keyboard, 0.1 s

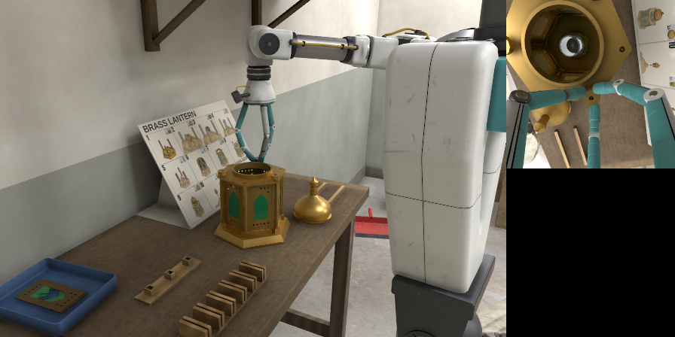R 13 334 1028, 0 100 -1, -32 1 95, 17, tips 0 -14 199, 15 1 198, -10 13 199. Base. Camera 511, 0 33 94, 100 1 0

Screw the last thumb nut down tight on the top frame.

> q28 x15 index 0 2 0 middle -1 -2 0
